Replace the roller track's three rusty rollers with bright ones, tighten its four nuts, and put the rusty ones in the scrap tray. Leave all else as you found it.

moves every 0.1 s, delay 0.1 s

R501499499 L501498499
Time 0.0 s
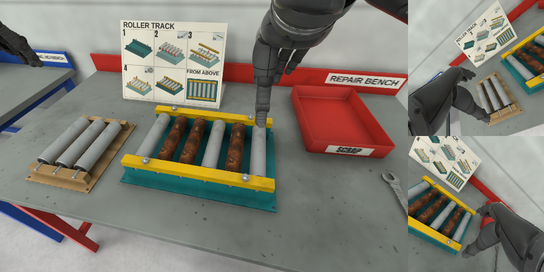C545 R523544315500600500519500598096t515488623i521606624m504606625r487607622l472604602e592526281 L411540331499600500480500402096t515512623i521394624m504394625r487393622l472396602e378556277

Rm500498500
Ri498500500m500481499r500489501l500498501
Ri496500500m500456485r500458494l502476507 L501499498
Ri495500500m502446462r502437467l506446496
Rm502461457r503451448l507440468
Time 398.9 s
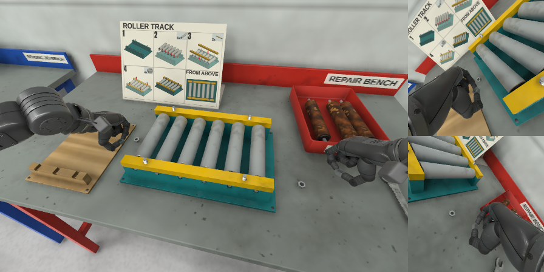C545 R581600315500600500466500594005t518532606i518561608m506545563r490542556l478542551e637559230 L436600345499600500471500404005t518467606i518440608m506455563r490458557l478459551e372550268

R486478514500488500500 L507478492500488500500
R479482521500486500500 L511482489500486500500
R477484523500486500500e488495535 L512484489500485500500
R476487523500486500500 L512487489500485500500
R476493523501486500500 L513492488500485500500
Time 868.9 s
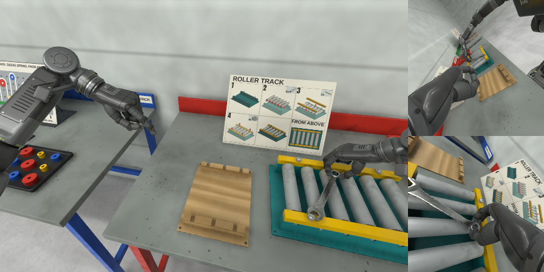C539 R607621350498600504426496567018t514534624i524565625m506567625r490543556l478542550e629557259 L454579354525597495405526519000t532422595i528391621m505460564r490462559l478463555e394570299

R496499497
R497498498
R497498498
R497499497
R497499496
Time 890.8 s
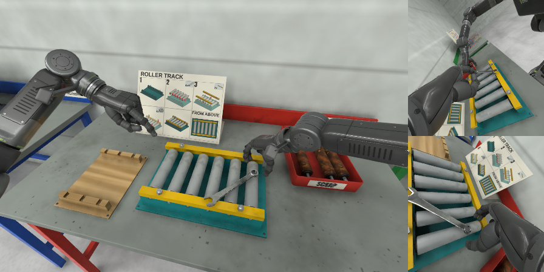C538 R543615355500600499444500583062t515509625i523585626m506585625r490540566l479539559e609543281 L454580354525597495405526519000t532422595i528391621m505460564r490462559l478463555e394571299

R498499499
B500498500
R499498499
hold
hold
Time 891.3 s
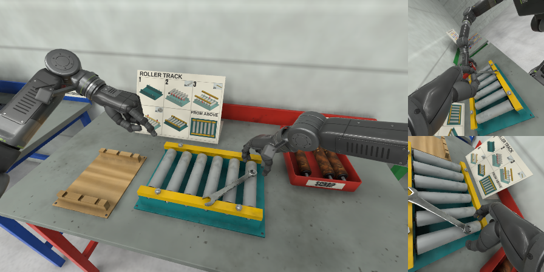C538 R542615355500600499444500583062t515509625i523585626m506585625r490540566l479539559e609543281 L454580354525597495405526519000t532422595i528391621m505460564r490462559l478463555e394571299

hold
Rt500499500i500501500
Rt500496500i499505500m500493498
Rt500490500i496512500m499474486
Rt500484499i494516499m499464468
Rt500484498i493514498m500470457
Rm501486466
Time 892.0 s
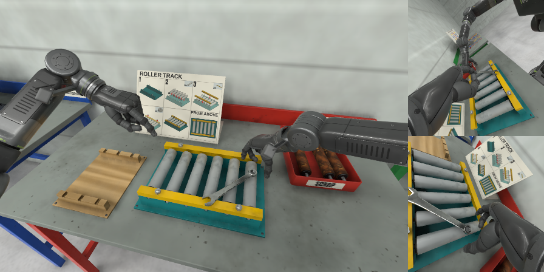C538 R542615355500600499444500583065t515498625i520598626m505558609r490540566l479539559e609543281 L454580354525597495405526519000t532422595i528391621m505460564r490462559l478463555e394571299

hold
hold
hold
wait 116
R500501499t500507502i500497501
R500503499t500509502i500493502
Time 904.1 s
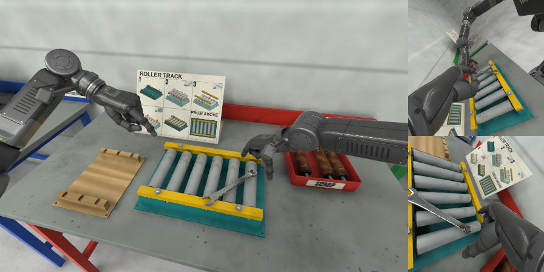C538 R542615355500600499444500583072t515488623i515605624m506544575r490540566l479539559e609543281 L454580354525597495405526519000t532422595i528391621m505460564r490462559l478463555e394571299

R500504499t500509501i500489501
R500503500t500508500i500487500
R500503500500499500500t500510500i500489500
R500503499t500511500i500489500
R500503499t500512500i500487500
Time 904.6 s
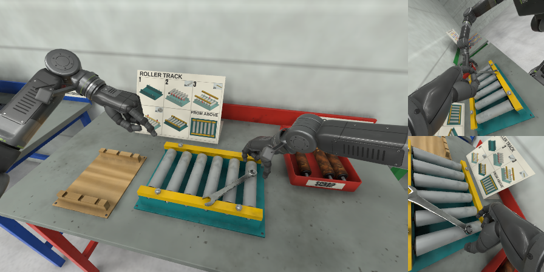C538 R542617355500600499443500582047t515504625i515588625m506544575r490540566l479539559e608544282 L454580354525597495405526519000t532422595i528391621m505460564r490462559l478463555e394571299

R500503499501500500500t500511500i500489500
R500504499t500510500i500495500
R500504499t500508500i500495500
R501504499t500500499i500496500m500500499
R501503499t501504499i501489499m500500497r500500498l500500498
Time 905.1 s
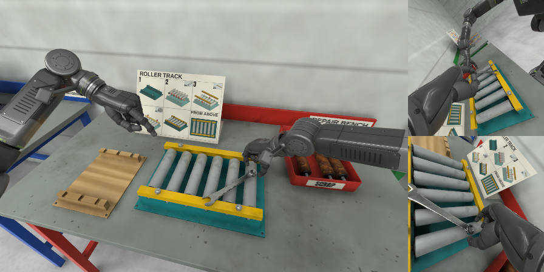C538 R542619355500600500443500582025t515519625i515574625m506544575r490540566l479539559e608545283 L454580354525597495405526519000t532422595i528391621m505460564r490462559l478463555e394571299

Rt500502500i500498500m500499500r499500500l500499500
Rt500505500i500496499m500500501r500501500l500499500
Rt499501500i499504500r500500501l500500501
hold
Rt500499500
hold
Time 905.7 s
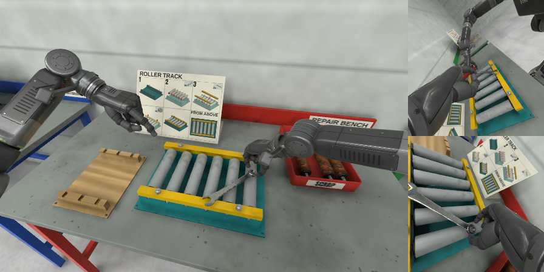C538 R542620355500600500443500582020t515522624i515571625m506544574r490540566l479539559e608546283 L454580354525597495405526519000t532422595i528391621m505460564r490462559l478463555e394571299

hold
hold
hold
R502499499
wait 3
R501500498
R500502498
R500503498
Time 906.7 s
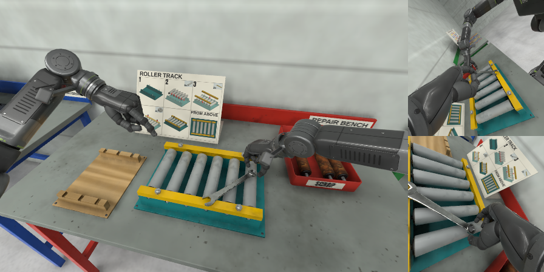C538 R542620355500600500443500582021t515522624i515572625m506544574r490540566l479539560e608546283 L454580354525597495405526519000t532422595i528391621m505460564r490462559l478463555e394571299

R500503499
R501503499
R501503499
R501503499
R500503499
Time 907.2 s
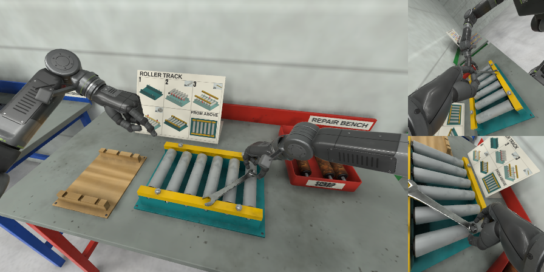C538 R542622355500600500443500582021t515522624i515572625m506544574r490540566l479539560e608547283 L454580354525597495405526519000t532422595i528391621m505460564r490462559l478463555e394571299

hold
R500500499
hold
hold
R500500499
R500501499t500502500i500498500
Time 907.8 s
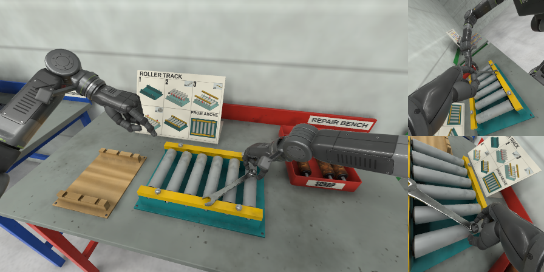C538 R542623355500600500443500582021t515522624i515572625m506544574r490540566l479539560e607548283 L454580354525597495405526519000t532422595i528391621m505460564r490462559l478463555e394571299

Rt500504500i500496500
Ri500496500
Rt500504500i500496500
Rt500503500i500496500
Rt500503500i500496500
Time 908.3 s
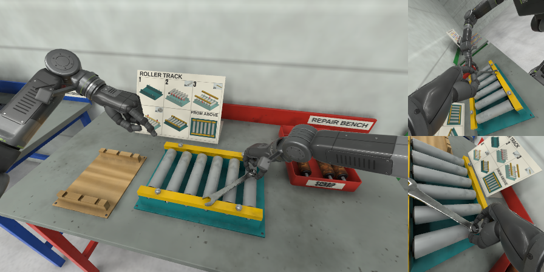C538 R542624355500600500443500582015t515527624i515568625m506544574r490540566l479539560e607548283 L454580354525597495405526519000t532422595i528391621m505460564r490462559l478463555e394571299

Rt500503500i500495500
Rt500503500i500495500
Rt500499500i500494500
Rt500502500i500495499
Rt500508498i501491497m500500498r500500498l500500498
Rt501515496i502486495m500500497r500500497l501500497
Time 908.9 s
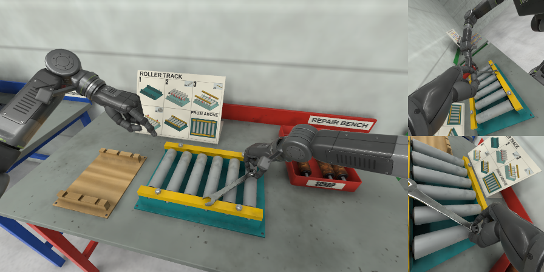C538 R542624355500600500443500582012t515528624i515565626m506544574r490540566l479539560e607548283 L454580354525597495405526519000t532422595i528391621m505460564r490462559l478463555e394571299

Rm500500497r500500497
Rt501515496i502486496m500500497r500500497l501501497
Rm500500497r500500497
Rt501514496m500500497r500500497l500500498
Rm500500497r500500497l500500498
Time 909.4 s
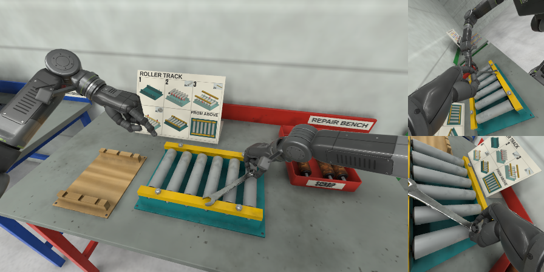C538 R542624355500600500443500582009t515530624i515564625m506544569r490540561l479540555e608548283 L454580354525597495405526519000t532422595i528391621m505460564r490462559l478463555e394571299

hold
Ri502485495m500500497r500501497l500501498
hold
Rm500500497
Rr500501499l500501499
hold
Rm500501499r500501499l500501499
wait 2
R502497499r499501499
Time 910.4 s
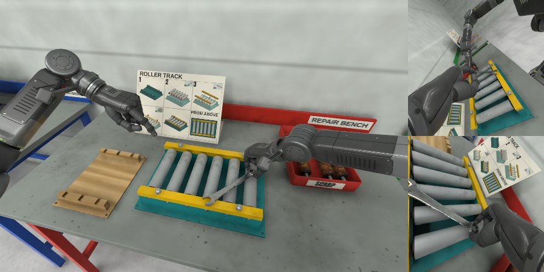C538 R542624355500600500443500582010t515530624i515564625m507545563r490542556l478542551e608548283 L454580354525597495405526519000t532422595i528391621m505460564r490462559l478463555e394571299

R502493499
R501488499
R500485499t501509497i502490497r500501500
R500483499t501506499i501493499e499490499
R500482499t500508498i501492498r500500501l500500501
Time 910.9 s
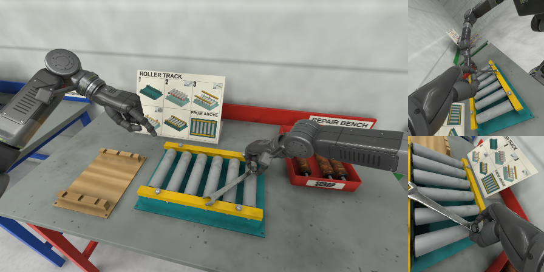C538 R542620355500600500443500582010t515529624i515564625m507545563r490543556l478542551e608547283 L454580354525597495405526519000t532422595i528391621m505460564r490462559l478463555e394571299

R499480498t500509498i501490498
R499480497t501511497i502489497
R498476497t501512496i502487496r500500499l501500500
R498475496t501514496i502486496
R496476494t501514496i502486495
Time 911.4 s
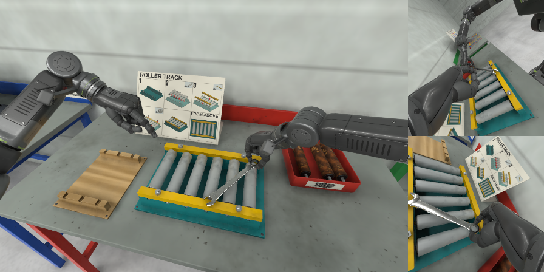C538 R541611355500600500443500582010t515530624i515564626m507545563r490543556l478542552e608542281 L454581354525597495405526519000t532422595i528391621m505460564r490462559l478463555e394571299

R495476494e499487497
R493477492
R491477492i502486496r500501500
R489476491
R489478492
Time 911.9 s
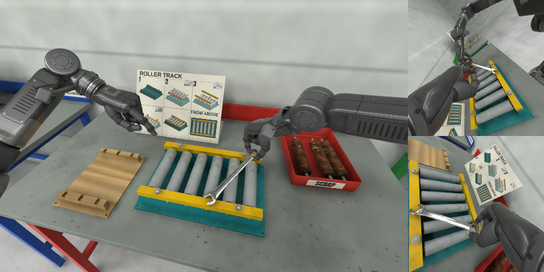C538 R537597351500600500443500582010t515530624i515564625m507545563r490543556l478542551e608535279 L454580354525597495405526519000t532422595i528391621m505460564r490462559l478463555e394571299

R490481492e495488499
R492485493
R493488494
R493490494
R496494496
